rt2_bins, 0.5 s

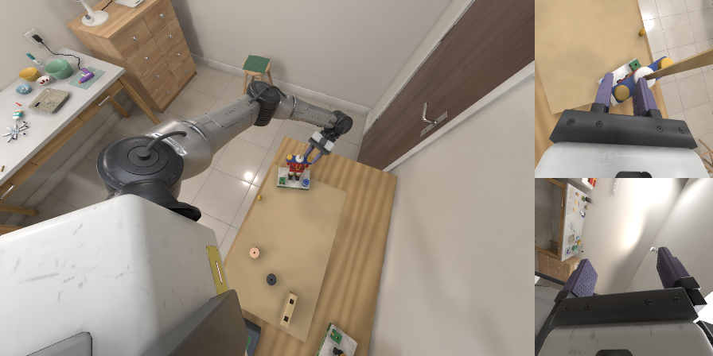R -157 -241 1080, -85 49 -20, -41 -35 84, 94. L 491 338 242, -66 -26 -71, -37 93 0, 33. Base. Head 69 67. Camera 181 54 906, 14 36 -92, 93 -36 0

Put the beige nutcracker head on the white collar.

0 128 128 128 128 128 128 0 126 120 143 128 128 124 166 128 128 128 128 128
